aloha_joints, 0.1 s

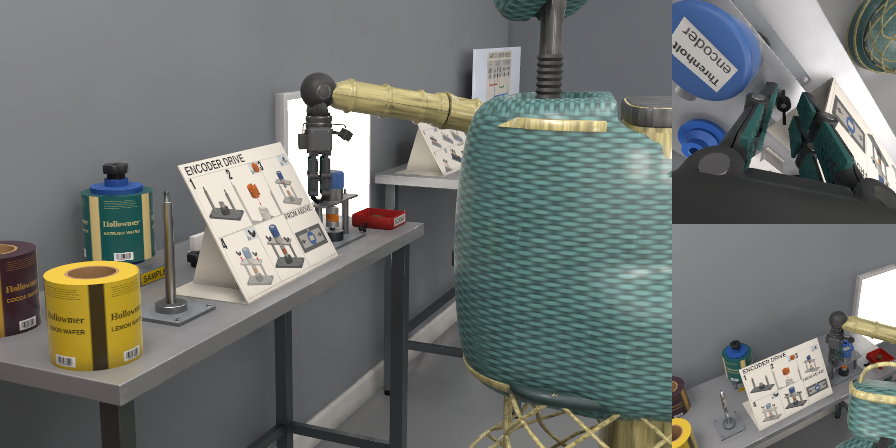R joints 123 81 71 114 100 100 -168, 590 -503 152, 0 1 -100, -36 93 1, 25. Torso joints 577. Camera 16 1579 519, 24 -95 -21, -97 -25 0
[2.138, 1.415, 1.234, 1.987, 1.749, 1.737, -2.937, 0.22, 0.577]

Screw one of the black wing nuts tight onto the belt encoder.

[2.132, 1.419, 1.228, 1.993, 1.741, 1.726, -2.937, 0.00, 0.577]
